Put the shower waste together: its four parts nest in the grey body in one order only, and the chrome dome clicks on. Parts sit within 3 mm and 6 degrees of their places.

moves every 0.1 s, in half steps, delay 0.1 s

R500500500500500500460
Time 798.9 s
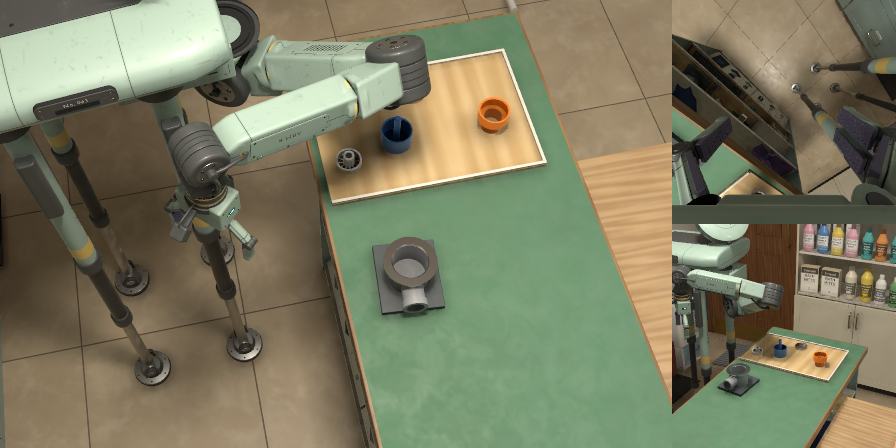C562 R446824415496600498415498553120e521781467

R506498504500496500460
R513496509497492499460
R529492520495484498500
R544488529492474497500
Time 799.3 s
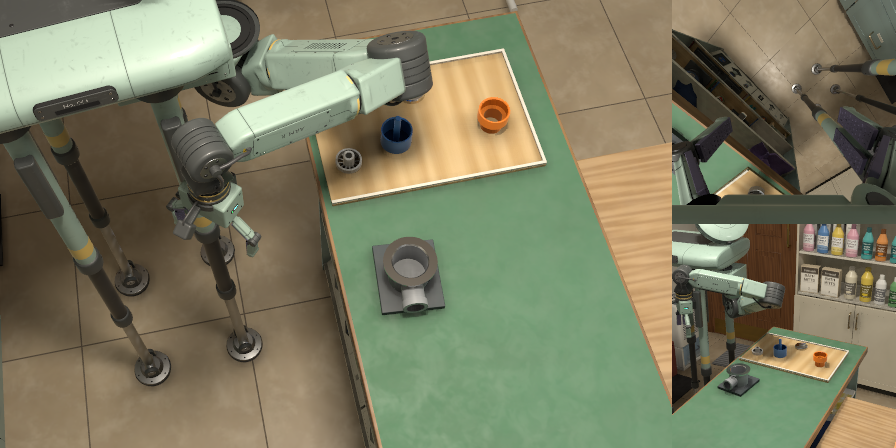C562 R448823417497600497413499549120e522781469

R558486537491468495500
R563484542491464495460
R563486542491464495460
R565486543490462493460e516506589
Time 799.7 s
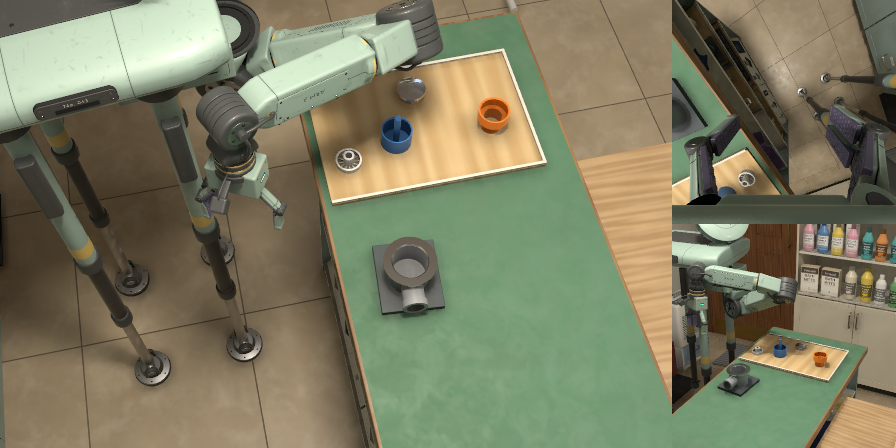C562 R462820426502599488403505524096e527780490

R568488544490462493460
R568490544490462493468
R565490543491462495500
R566490545489462496500
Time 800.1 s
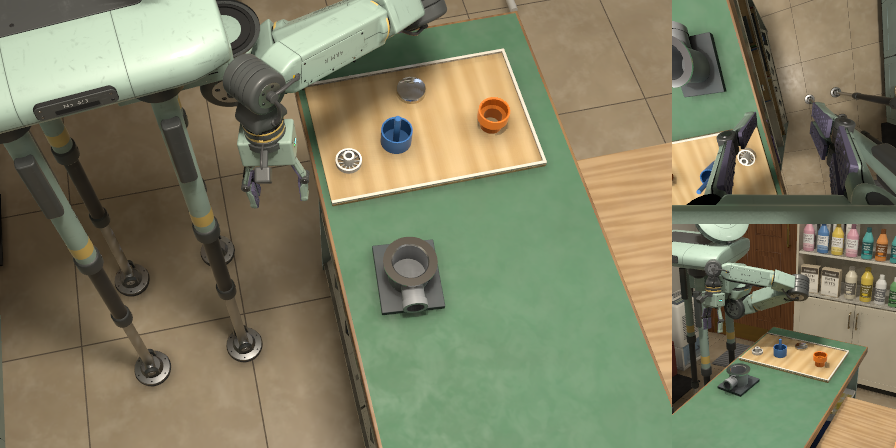C562 R476817435510598482401510495060e528783510

R566492545489462494500e496522585
R566494545490462493500
R565494543491462495500
R568494544491462495500
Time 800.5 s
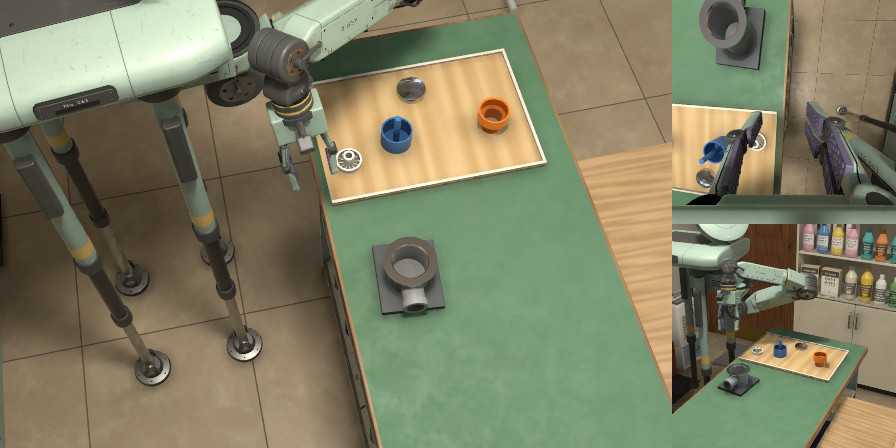C562 R488816444518596479405511471055e527786524

R568496544490464493500e459500595
R566498545490462493500e453498596
R567498547490462493500
R566500545489462494500e461516570
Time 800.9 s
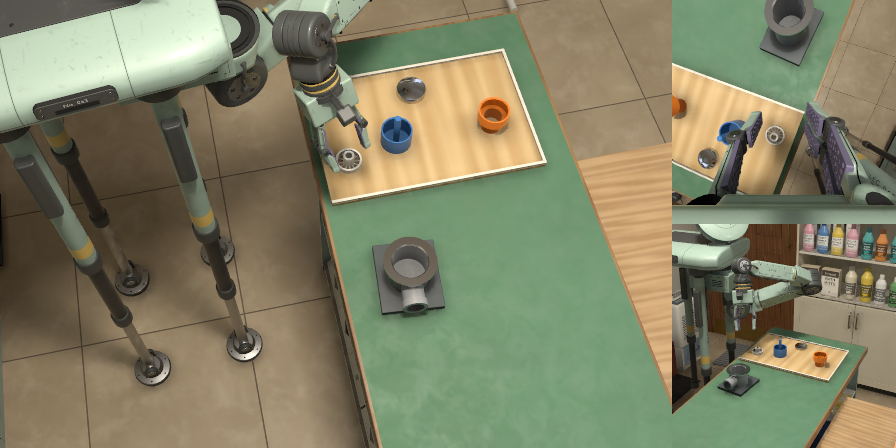C562 R502815453528594478417511445055e520788543

R568502544489462494500e445502577
R566502545489462494500e443500569
R566504545490464493500
R566508545489464496500
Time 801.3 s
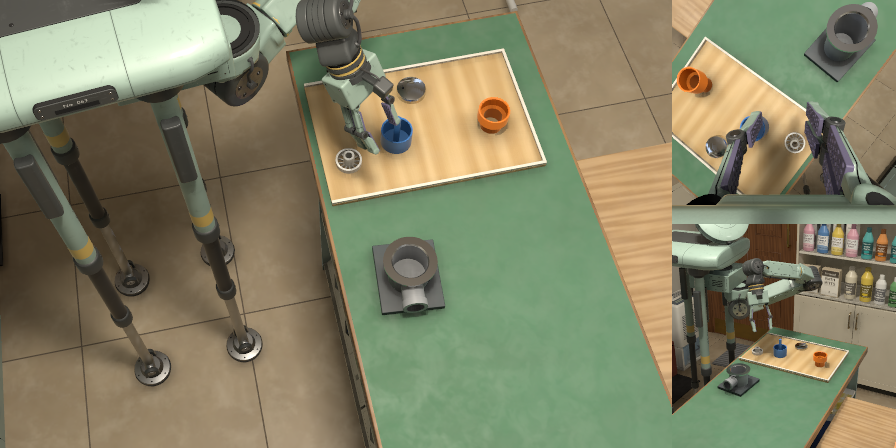C562 R518816464538590480438509422055e508791561

R566510545489462496500
R564512544490462493500
R563514542490462493500
R559518539490466493500
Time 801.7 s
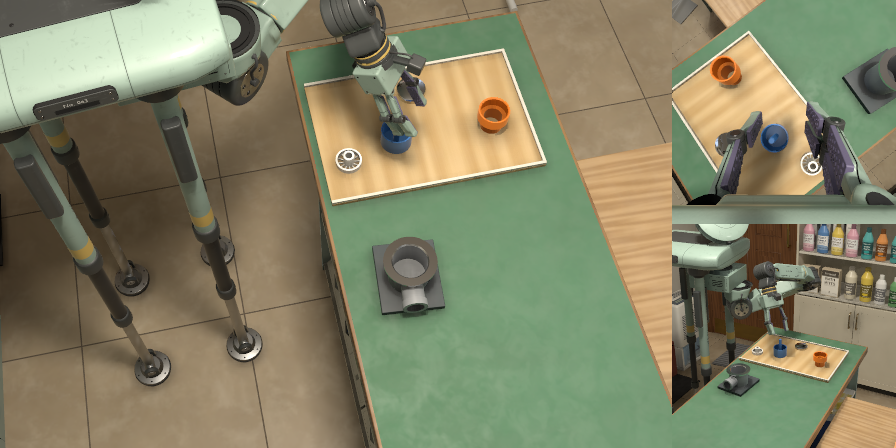C562 R530818473545588484459504409055e502794567

R548518533491472495500e483520521
R530516522494482496500e491518513
R516510510497490499500e496508506
hold
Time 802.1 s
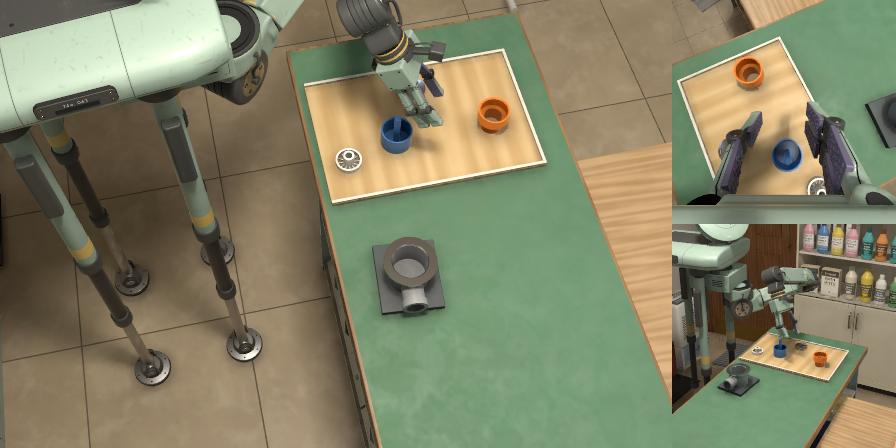C562 R539822479550586488477500403055e498798572

hold
hold
hold
R496500500499504498500
R492500501499510498500
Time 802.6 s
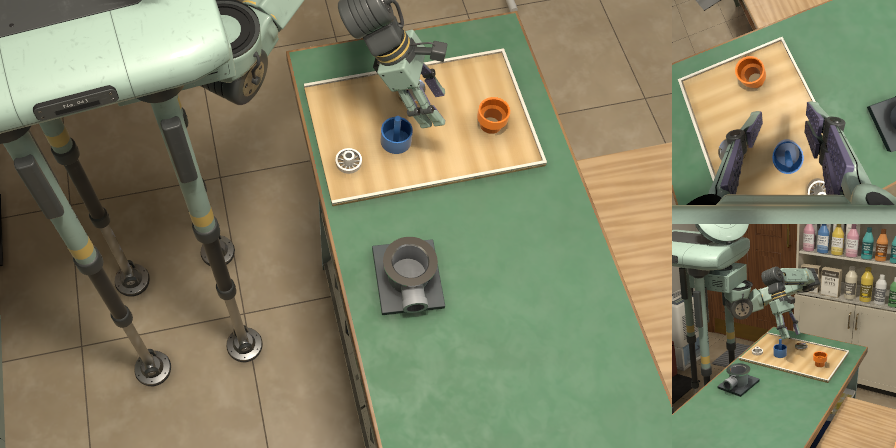C562 R539822479550586488477500403055e498798571

R486502502500520500500
R479502503500528500500
R476504504499532498500
R474506505499534498500
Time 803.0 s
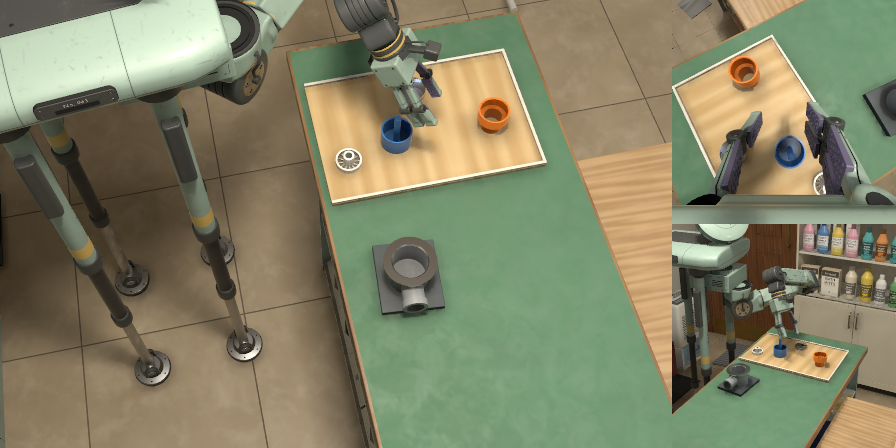C562 R535822480548585480462500408055e496806575

R471506504499536498500
R471508504500538500500
R474510505500538500500e492566512
R476514504500538500470
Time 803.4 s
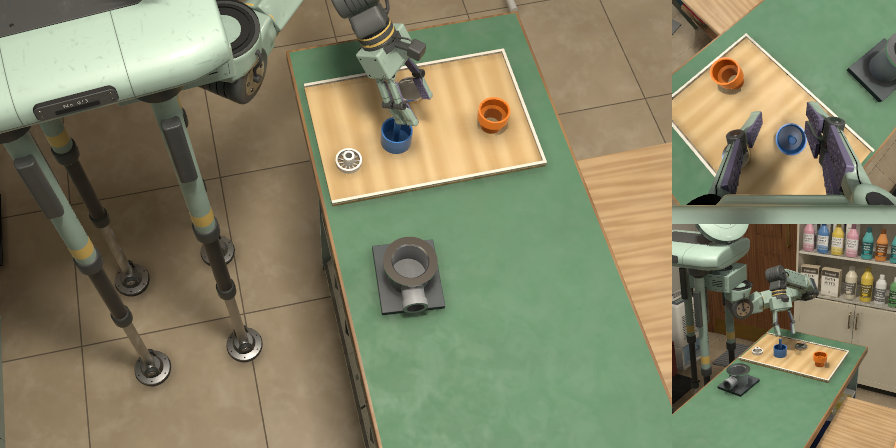C562 R529823481542585467438500421055e493818579

R477518504499538498500
R479522503500536500500
R486524502500532500500
R489526500498528501500
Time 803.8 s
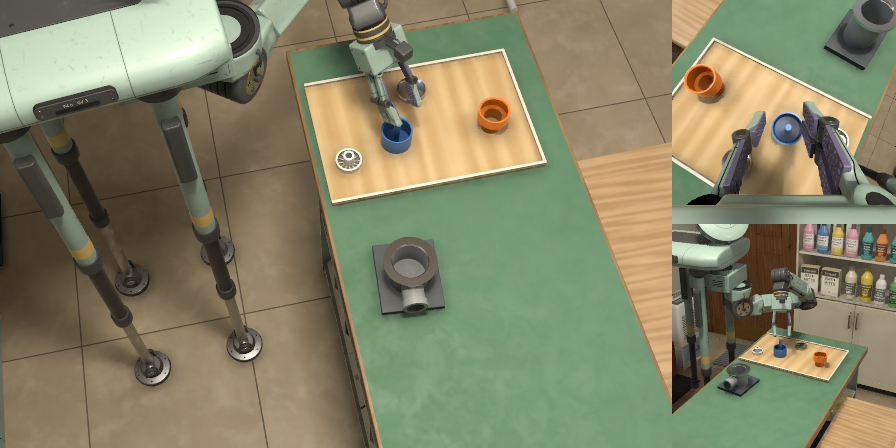C562 R525827481534584458422501438043e491828579

R494530501500518500500
R498532501
R500530500
R500524500
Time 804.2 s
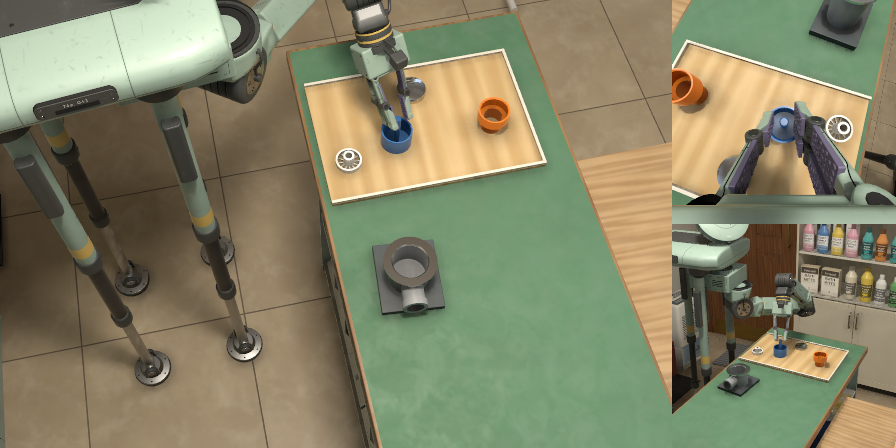C562 R524833481528584453414500450025e490838579

R500514500
hold
hold
R500498500500500500475
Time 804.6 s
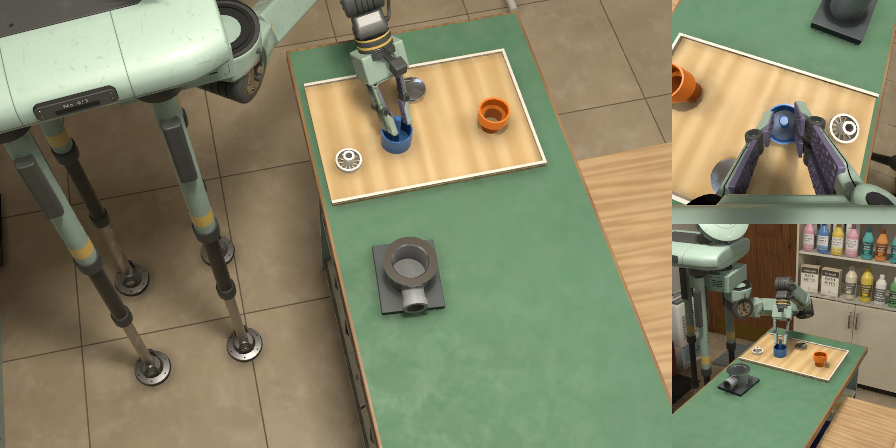C562 R524836481528584453414500449025e489840579

hold
R500500500
hold
hold
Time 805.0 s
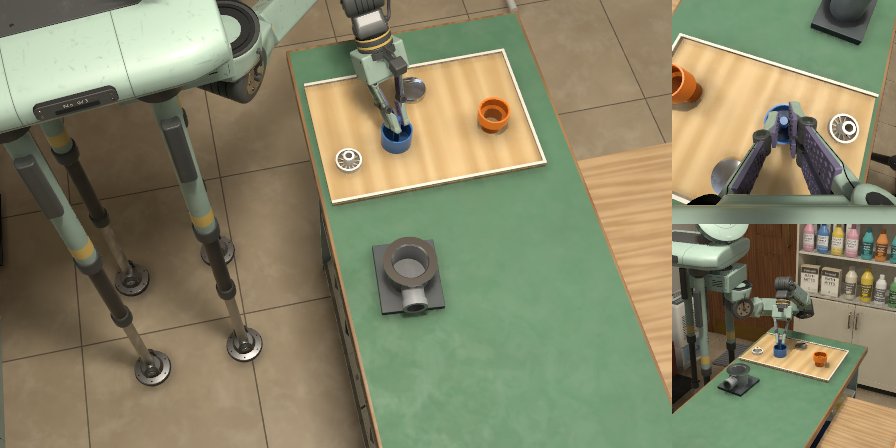C562 R524836481528584453414500450011e489840579

hold
hold
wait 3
R499488498
R499472494
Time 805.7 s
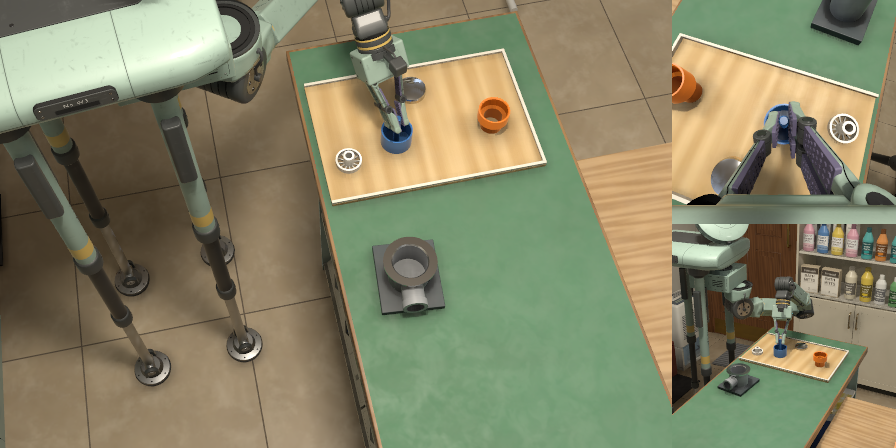C562 R524836481528584453414500450011e489840579

R500454476500498500500
R502444455500496500500
R502442431498494501500e568410461
R504448415498492501500e575410447
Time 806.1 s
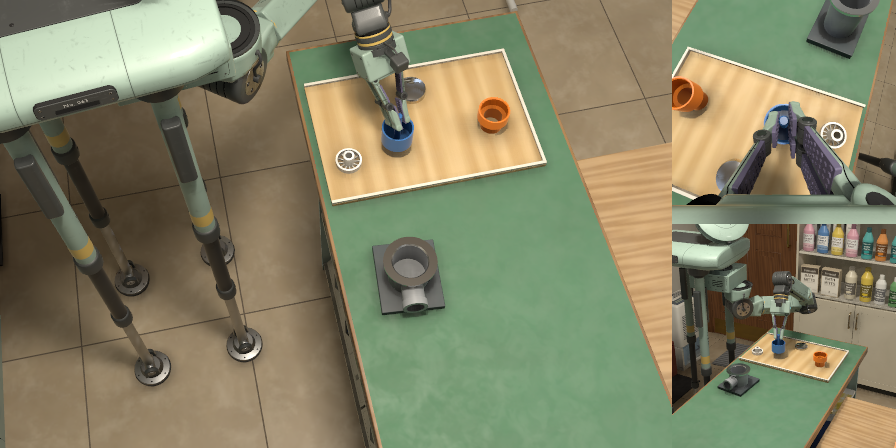C562 R524828476528584454415501448011e495829577

R503456404499492498500
R503464400499492498500
R502470398497492499500
R502478398497492499500
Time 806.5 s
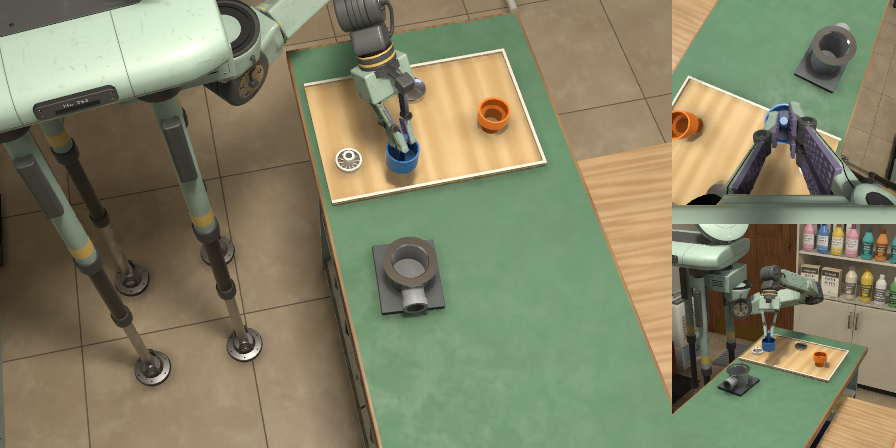C562 R525817454531584456418500443011e513804560

R502484398497492499500e545434410
R503486395497492499500
R503492395497492499500
R503498400499492498500e529454404
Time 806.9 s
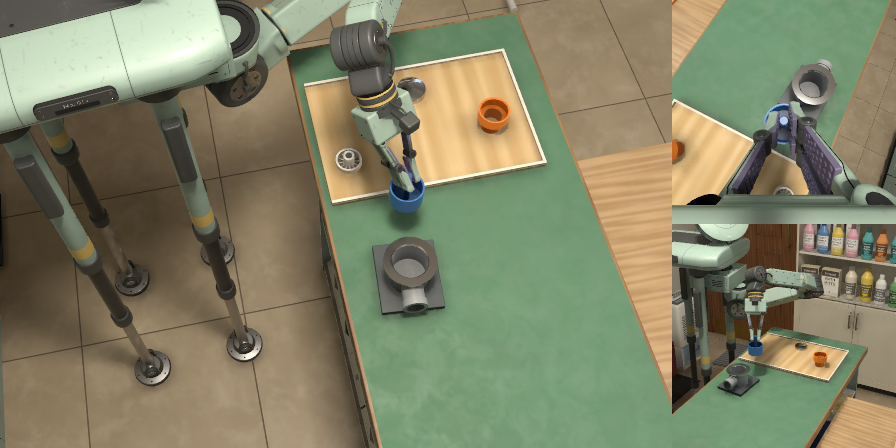C562 R526814435533584458421500438011e521793545

R503506404499494498500e537486398
R504512415498494501500e534504406
R503518439498496501500e522508437
R502520466
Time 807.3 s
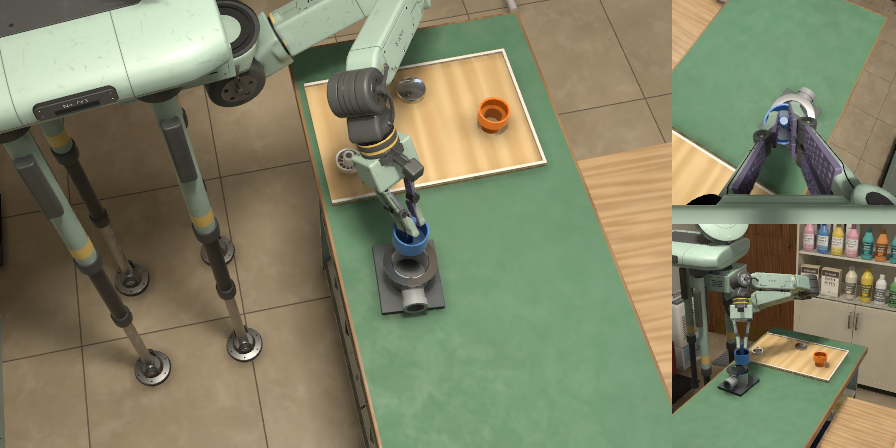C562 R526815415536584459425500434011e528787524

R501514487
hold
hold
hold
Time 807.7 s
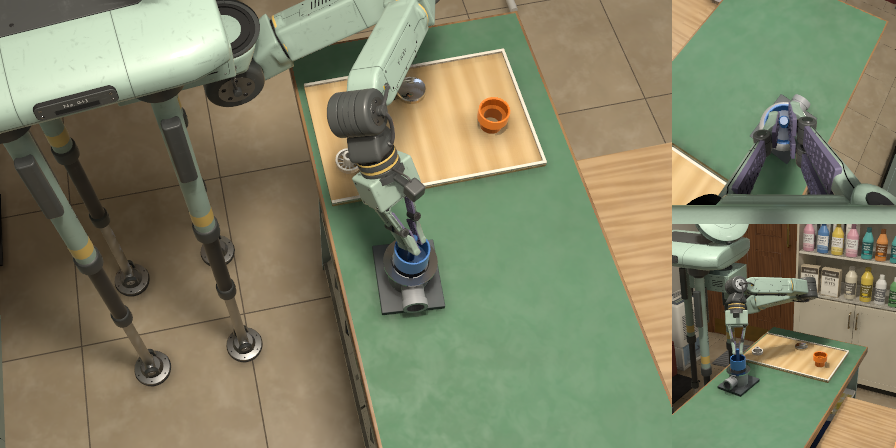C562 R526817411536584459425500434011e529788520

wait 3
R500506500
R500514500
R500520500
R501524502
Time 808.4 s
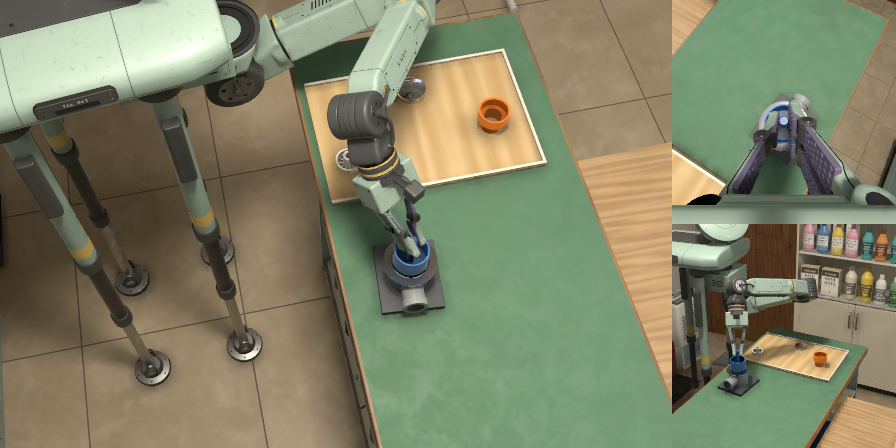C562 R526819411536584459425500434011e529788520

R501532502
R500538500
R500540500
R500540500
